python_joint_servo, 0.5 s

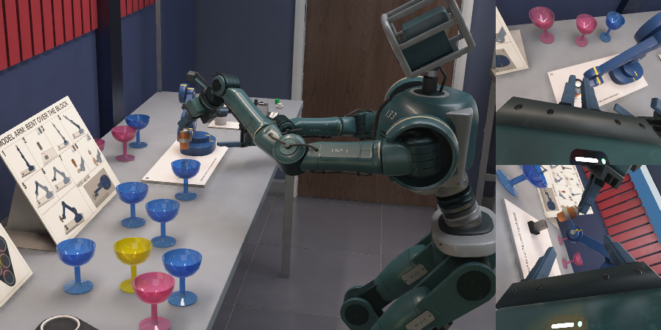R joints 41 52 -46 100 -125 2 -75, 616 -186 134, 81 58 9, -1 -14 99, 90. L joints 80 -5 -47 52 -139 68 14, 701 -68 178, 66 -37 -66, -49 -87 0, 12. Torso joints 279. Base. Camera 156 1937 798, 17 -93 -34, -98 -18 2
right.servo_j([0.722, 0.910, -0.806, 1.752, -2.190, 0.028, -1.311])
right.gripper.move(0.090)
left.servo_j([1.402, -0.079, -0.825, 0.911, -2.431, 1.188, 0.248])
left.gripper.move(0.012)
torso.move(0.279)
base.move(0.000, 0.000, 0.000)

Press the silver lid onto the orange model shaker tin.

right.servo_j([0.723, 0.911, -0.808, 1.752, -2.190, 0.027, -1.311])
left.servo_j([1.404, -0.080, -0.824, 0.910, -2.431, 1.189, 0.247])
left.gripper.move(0.033)
